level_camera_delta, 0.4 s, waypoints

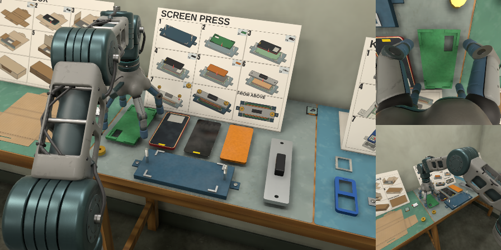R -144 612 850, 0 100 0, -46 0 89, 148, tips 0 -84 157, 83 0 158, 0 83 158, -83 0 158. Camera 647, 1 60 80, 100 -2 0

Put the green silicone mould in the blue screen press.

R500510500500499500499t500501500i500500500m500500500r500500500
